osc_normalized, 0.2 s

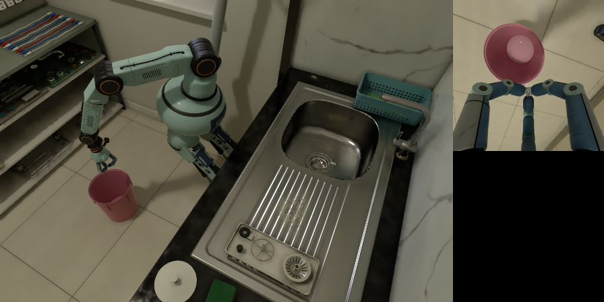R -445 -369 466, 1 0 -100, 98 -19 1, 12, tips 0 -14 132, 12 7 132, -11 7 132. Base. Camera 558 -891 1714, -31 56 -77, 88 47 -1

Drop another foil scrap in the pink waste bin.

[-0.170, 0.020, -0.157, -0.003, -0.001, -0.059, 1.00, 0.000, 0.000, 0.000, 0.000, 0.000, 0.000, 0.000, 0.000, 0.000, 0.000, 0.000, 0.000]
